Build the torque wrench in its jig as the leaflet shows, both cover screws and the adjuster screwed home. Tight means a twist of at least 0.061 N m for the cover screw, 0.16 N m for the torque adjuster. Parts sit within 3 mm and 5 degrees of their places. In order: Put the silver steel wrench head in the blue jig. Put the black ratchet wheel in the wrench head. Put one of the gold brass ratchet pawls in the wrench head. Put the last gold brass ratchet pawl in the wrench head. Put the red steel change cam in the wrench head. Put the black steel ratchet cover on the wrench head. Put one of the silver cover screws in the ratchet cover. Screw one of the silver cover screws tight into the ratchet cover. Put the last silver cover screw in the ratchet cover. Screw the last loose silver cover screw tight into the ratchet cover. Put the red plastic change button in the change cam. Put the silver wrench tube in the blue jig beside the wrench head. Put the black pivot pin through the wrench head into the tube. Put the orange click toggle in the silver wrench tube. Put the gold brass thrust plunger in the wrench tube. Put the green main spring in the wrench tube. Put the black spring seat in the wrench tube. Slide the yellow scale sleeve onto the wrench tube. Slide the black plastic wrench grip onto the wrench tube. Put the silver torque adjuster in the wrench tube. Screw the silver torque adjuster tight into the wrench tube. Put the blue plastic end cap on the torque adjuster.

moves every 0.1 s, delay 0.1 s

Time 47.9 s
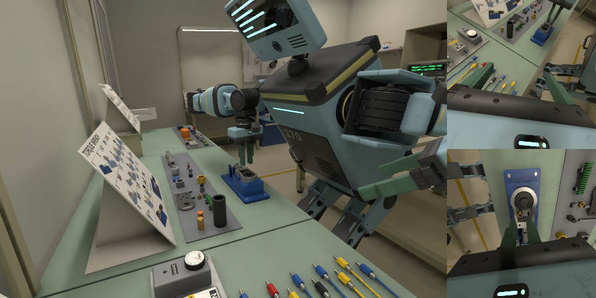C516 R514568435500600500415500448020e470519498 L561544341443558558572500570110e660531340

R489499496500483500500
R489500495500484500500
R488500495500484500500
R488500496500484500500
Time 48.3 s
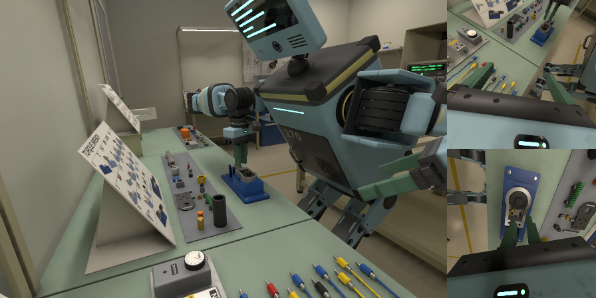C516 R509568433500600500431500428020e470520499 L561544341443558558572500570110e660531340

R489500496500483500503
R488500496500483500500
R488501496500484500500
R488501496500484500496
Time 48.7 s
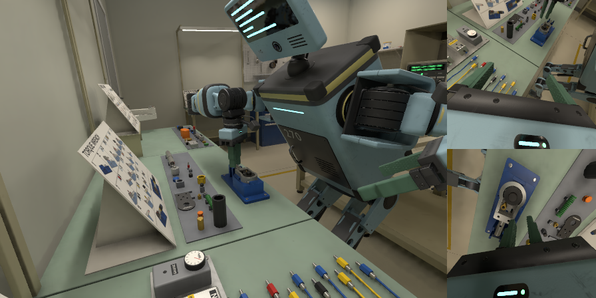C516 R504568431500600500452500412023e470521500 L561544341443558558572500570110e660531340

R488500495500483500500
R488499495500483500500e500497500
R489499495500484500500
R489500496500484500500
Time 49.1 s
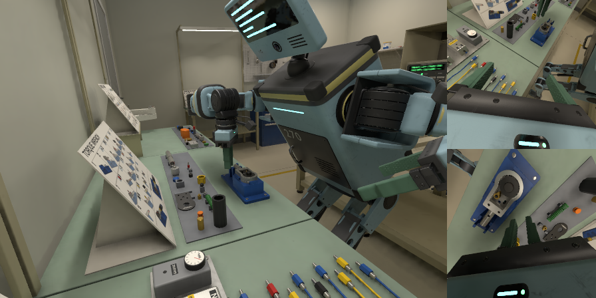C516 R499568429500600500476500403019e470521500 L561544341443558558572500570110e660531340

R488501496500484500500
R488501496499484500500
R489500495499483500503
R489500495500483501500
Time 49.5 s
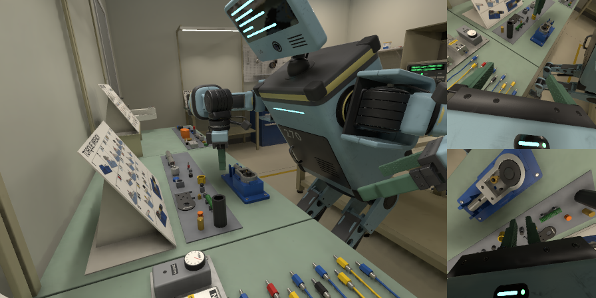C516 R494568427501600500501500400019e470521500 L561544341443558558572500570110e660531340

R489500496500483501496
R488500496500484500500
R488501496500484500500
R488501495500484500500
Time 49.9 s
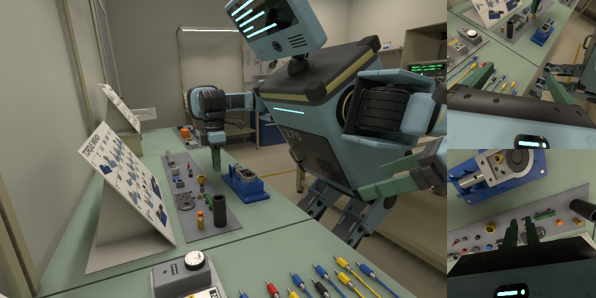C516 R489568425500600500526500404017e470521499 L561544341443558558572500570110e660531340

R488501496500484500500
R489501496500483500500
R489502496500483500500
R489503496500484500500
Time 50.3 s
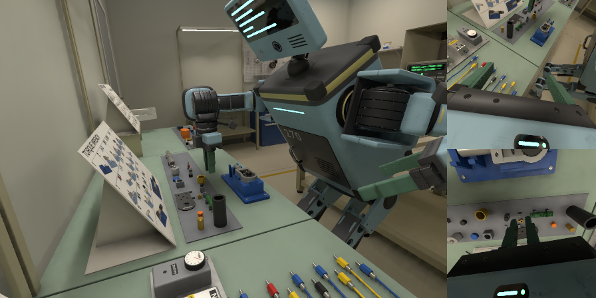C516 R484568422500600500550500413017e470522498 L561544341443558558572500570110e660531340

R489503496500484501500
R490504496500483501500
R490505496500483500500
R490507497500484500500
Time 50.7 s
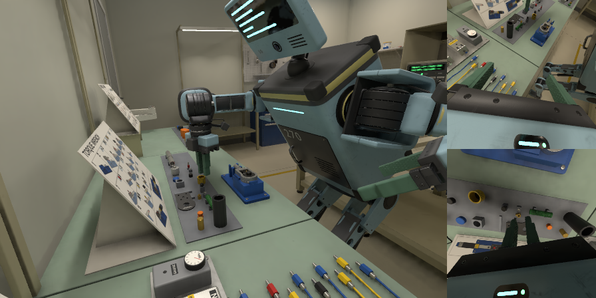C516 R479570420500600500571500429017e470522497 L561544341443558558572500570110e660531340

R491508498500484500500
R493509498500484500500
R493510498500484500500
R495511498500483500500
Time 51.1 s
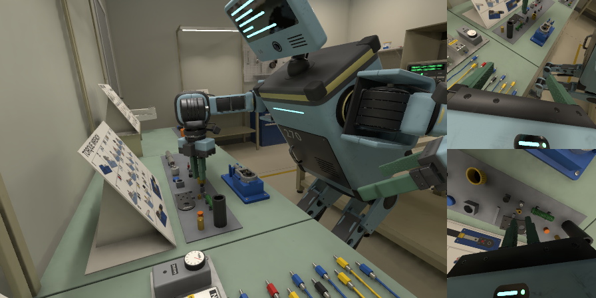C516 R475573419500600500586500449017e471524496 L561544341443558558572500570110e660531340

R497512499500484500500
R498512500500488500500
R499512500500493500503
R500511500
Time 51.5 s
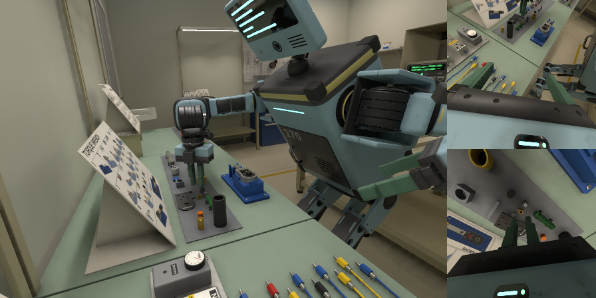C516 R473578419500600500595500470017e471527495 L561544341443558558572500570110e660531340

R501509500
R501506500499500500496
R500504500
R500503500
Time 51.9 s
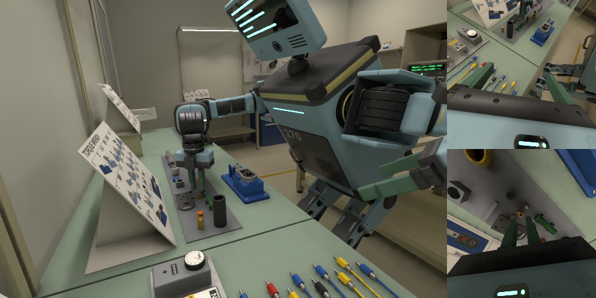C516 R474582419500600500596500472016e471529496 L561544341443558558572500570110e660531340

R500503500
R500503500
R500502500
R500502500
